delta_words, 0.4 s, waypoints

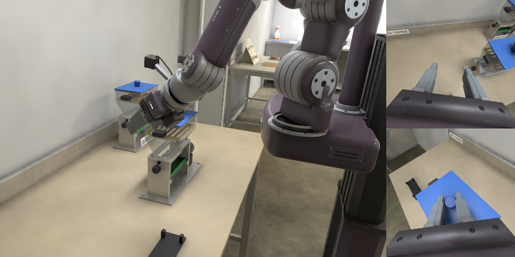R -47 299 1003, -57 65 -50, -66 0 75, 25. L -98 258 729, -55 67 50, 68 1 73, 56. Base. Camera 570, 2 34 94, 100 -6 0

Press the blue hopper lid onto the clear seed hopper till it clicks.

R right 1 down 7 tipaway 0 close 25 L right 0 B500500500
